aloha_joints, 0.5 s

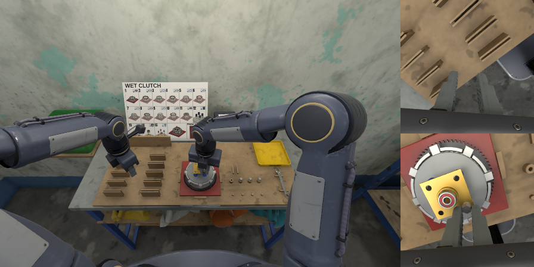R joints -23 42 5 99 -27 53 61, 440 -23 114, 0 0 -100, -26 -97 0, 11. L joints 23 19 28 109 -34 60 -22, 413 246 164, 0 0 -100, -71 -70 0, 24. Torso joints 587. Base. Camera 53 0 722, 70 -1 -72, -1 -100 0
[0.400, 0.334, 0.495, 1.908, -0.594, 1.049, -0.390, 0.22, -0.406, 0.725, 0.093, 1.721, -0.474, 0.919, 1.073, 0.10, 0.587, 0.000, 0.000, 0.000]

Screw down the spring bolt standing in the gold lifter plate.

[0.400, 0.333, 0.495, 1.909, -0.593, 1.048, -0.390, 0.22, -0.242, 0.741, 0.303, 1.724, -0.632, 0.978, 0.207, 0.13, 0.587, 0.000, 0.000, 0.000]
